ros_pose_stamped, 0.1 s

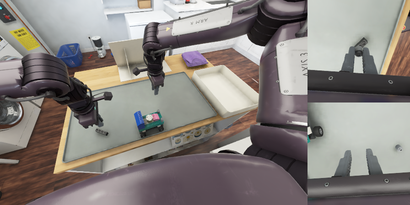R 508 -103 114, -1 0 -100, 99 14 -1, 28. L 372 181 111, 0 0 -100, -99 -13 0, 14. Base. Head -12 54. Camera 127 -14 540, 57 -12 -81, -21 -98 0
right_pose: {position: {x: 0.5077, y: -0.1034, z: 0.1137}, orientation: {x: -0.656, y: -0.755, z: 0.005, w: 0.003}}
right_gripper: {position: 0.0282}
left_pose: {position: {x: 0.3724, y: 0.1808, z: 0.1105}, orientation: {x: -0.753, y: 0.658, z: 0.001, w: 0.001}}
left_gripper: {position: 0.0143}
base: {forward: 0.0000, left: 0.0000, turn_left: 0.000}
head: {pan: -0.211, tilt: 0.942}

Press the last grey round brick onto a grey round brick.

right_pose: {position: {x: 0.5552, y: -0.1119, z: 0.1009}, orientation: {x: -0.656, y: -0.755, z: 0.002, w: 0.000}}
left_pose: {position: {x: 0.3756, y: 0.1327, z: 0.1318}, orientation: {x: -0.753, y: 0.658, z: 0.000, w: -0.001}}
left_gripper: {position: 0.0004}
base: {forward: -0.0001, left: 0.0000, turn_left: 0.000}
